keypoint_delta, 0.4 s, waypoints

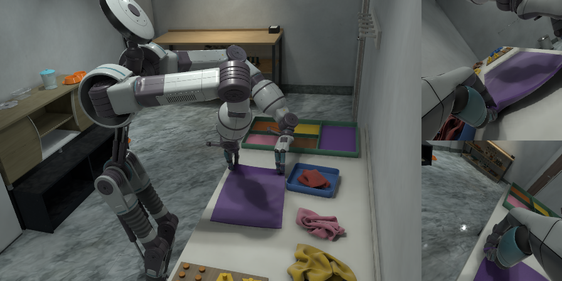R 34 996 1658, 0 100 0, 27 0 96, 0, tips 20 52 152, 33 64 153, 6 67 154. L 264 993 1598, -10 93 -36, 25 38 89, 0, tips 20 -50 152, 26 -68 155, 6 -62 152. Base. Camera 1024, -3 45 89, 100 7 0

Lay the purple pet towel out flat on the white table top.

R500501500498499493502499507t501485501i497516501m500515500 L500500500502503506499498494t501513500i504485500m500482501
